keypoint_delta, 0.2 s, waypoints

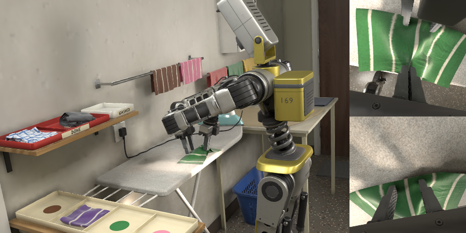R 11 609 1807, 18 98 -11, 54 0 84, 40. L 87 587 1753, -20 97 13, 54 0 84, 2. Base. Camera 1513, -2 24 97, 99 10 0

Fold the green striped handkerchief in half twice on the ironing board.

R501504501498500499497501500 L500500500497500497502500504 B500500500
